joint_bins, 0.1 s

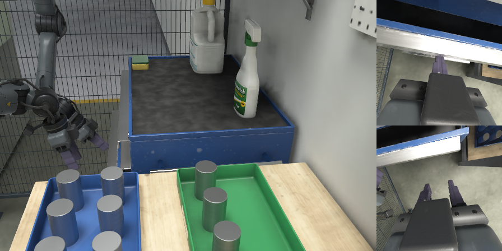R joints -21 20 -68 103 56 -58 15, 135 -61 821, 25 0 -97, 0 -100 0, 45. L joints -1 30 -93 75 54 -33 57, 201 172 723, 64 0 -77, 0 -100 0, 0. Torso joints 608. Camera 337 -972 1430, 14 87 -48, 99 -15 2

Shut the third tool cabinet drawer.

128 128 128 128 128 128 128 121 130 128 131 128 123 128 129 1 128
